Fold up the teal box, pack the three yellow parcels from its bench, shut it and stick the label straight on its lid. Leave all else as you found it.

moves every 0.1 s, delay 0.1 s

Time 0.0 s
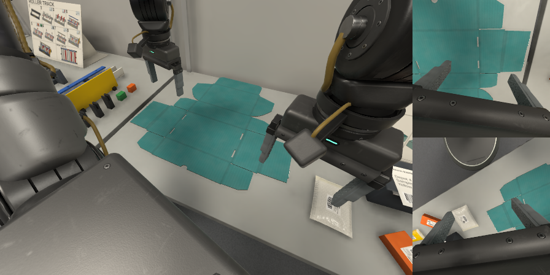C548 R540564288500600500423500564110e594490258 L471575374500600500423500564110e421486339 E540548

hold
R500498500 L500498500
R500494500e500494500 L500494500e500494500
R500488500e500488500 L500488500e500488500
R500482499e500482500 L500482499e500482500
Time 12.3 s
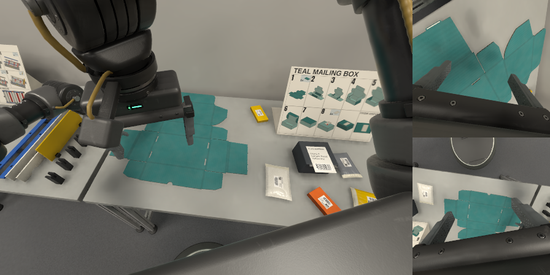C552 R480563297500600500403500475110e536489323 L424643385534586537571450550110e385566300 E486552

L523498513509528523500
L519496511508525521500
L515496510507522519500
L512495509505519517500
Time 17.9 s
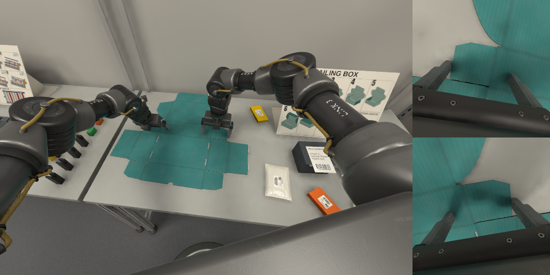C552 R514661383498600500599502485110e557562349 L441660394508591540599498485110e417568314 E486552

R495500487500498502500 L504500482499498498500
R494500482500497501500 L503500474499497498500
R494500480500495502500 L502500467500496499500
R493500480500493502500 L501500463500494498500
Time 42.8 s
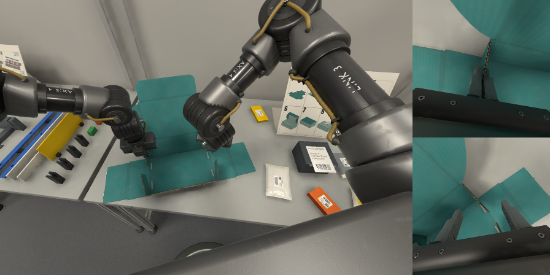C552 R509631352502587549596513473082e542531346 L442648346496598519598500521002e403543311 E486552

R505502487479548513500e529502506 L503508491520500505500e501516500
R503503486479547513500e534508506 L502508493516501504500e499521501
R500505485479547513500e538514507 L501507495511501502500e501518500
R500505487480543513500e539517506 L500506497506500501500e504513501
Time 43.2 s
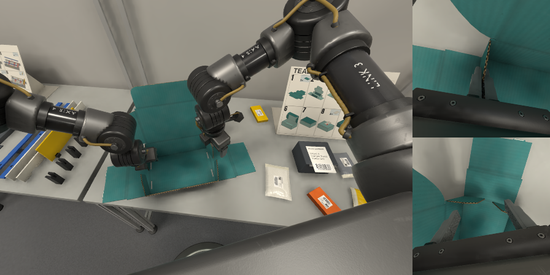C552 R510631345507598517552511415086e553531347 L443650342490588546598500521002e402548311 E486552

R500504493487528508500 L501504498502500501500
L500504499
R499500499
hold
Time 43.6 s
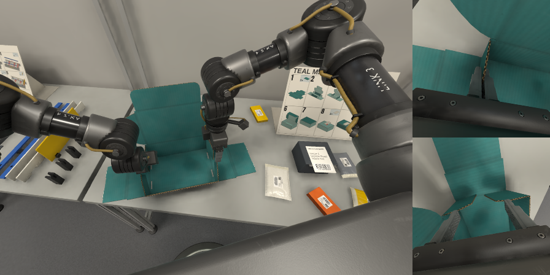C552 R510633343500600500521500402086e563536349 L443650342489586550598500521002e402550311 E486552

hold
hold
R500505499500500500515
R499509497
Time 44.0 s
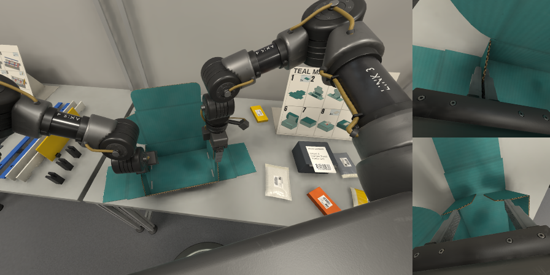C552 R510633343500600500521500402086e563536349 L443650342490586550598500520002e402550311 E486552

R498510497
R499508500
R500507500
R500506500
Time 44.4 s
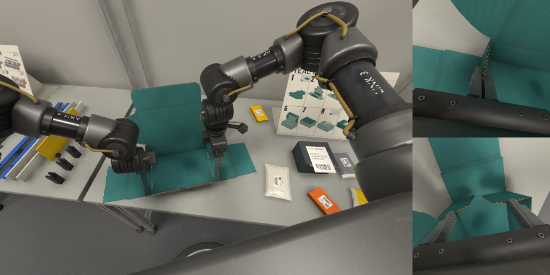C552 R510637342500600500521500402101e563539349 L443650342490586550598500520002e402550311 E486552

R500505500
R499504501500500500492
R499504503
R499505504500500500485
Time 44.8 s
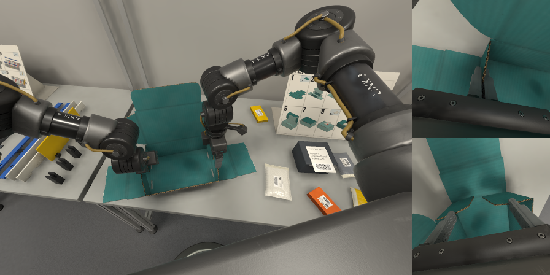C552 R510638342500600500521500402101e562540350 L443650342490586550598500520002e402550311 E486552

R499506504
R499505505501500500492
R499506504
R500506504501500500487 L499504499500499500500
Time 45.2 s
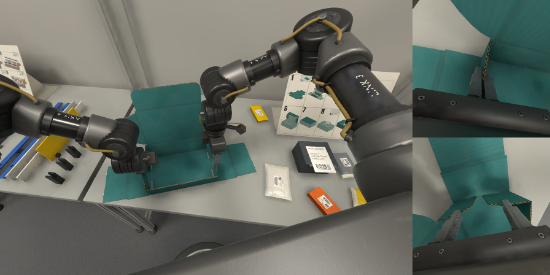C552 R509640344500600500521500402079e562541350 L443650342490586550598500520002e402550311 E486552

R500507502 L499505498503499501500
R501507501500500500486 L499505497506500501528e501513500
R500508501 L499505498504500501500e499514499
hold
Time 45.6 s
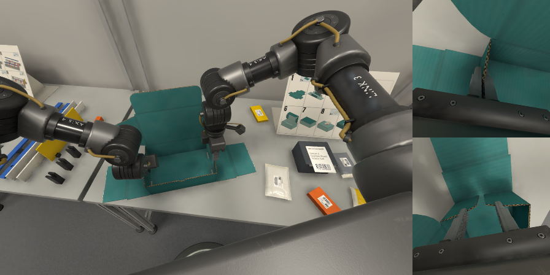C552 R509641345500600501521501402051e562542350 L443651341489582556598499520007e403553311 E486552

R501506500
R501506500 L500498500498500500500
L500488495494500499500
L500477489490500498500
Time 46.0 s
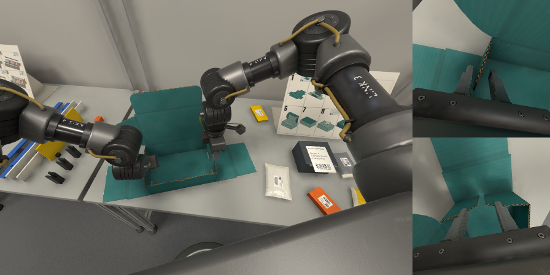C552 R509641345500600501521501402051e562542350 L443650341489583555598500521030e403554311 E486552

L501470486491500498500
L501467484494500499470
L495464480493500499500
L483465477490500498500e476462483
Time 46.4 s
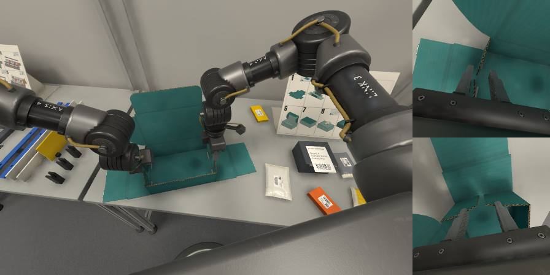C552 R509641345500600501521501402051e562542350 L443638334491589545598500521028e401542310 E486552

L464485480486499497500e454480472
L449508486483500497500e441502464
L441521489482500496500e441513460
L441522490483500496500
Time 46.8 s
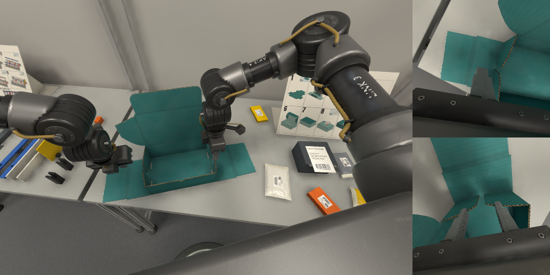C552 R509641345500600501521501402051e562542350 L427634327494596526598500521000e384534300 E486552

L443522490483500496500
L446525490483500496500
L458533493488500498500
L472539496495500499500e491530492
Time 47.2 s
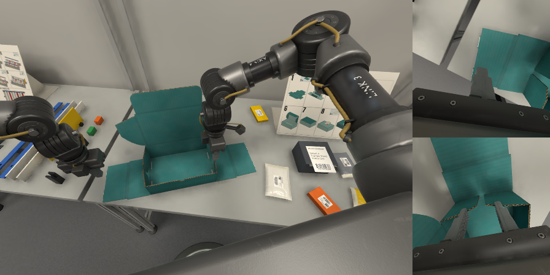C552 R509641345500600501521501402051e562542350 L404644322500600503598499521000e367541286 E486552

L486536498e495530496
L496528499500500501500
L502519501
L503513502
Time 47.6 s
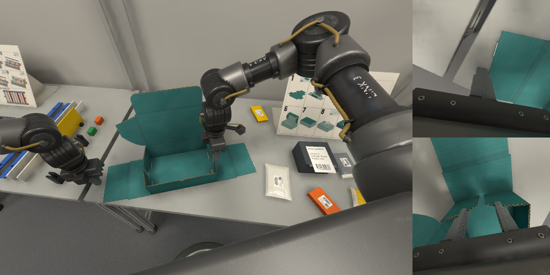C552 R509641345500600501521501402051e562542350 L399658321500600500598500521000e366552285 E486552

L503508502
L503506501
L505503502
L507500502
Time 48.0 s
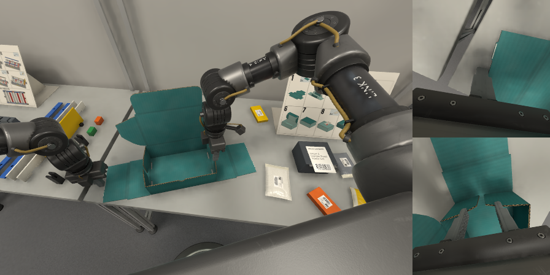C552 R509641345500600501521501402051e562542350 L400661321500600500598500521000e367555286 E486552

L506500502
L504500502500500499500
L503496502501500496500
L504492502501500492500
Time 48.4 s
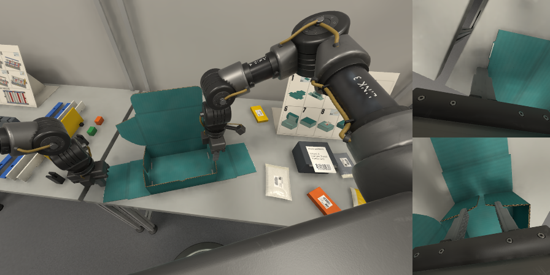C552 R509641345500600501521501402051e562542350 L401661321500600500598500521000e368555287 E486552

L504491502503500486500
L505492502504500479500
L505492502505500474500
L505491503506500473500
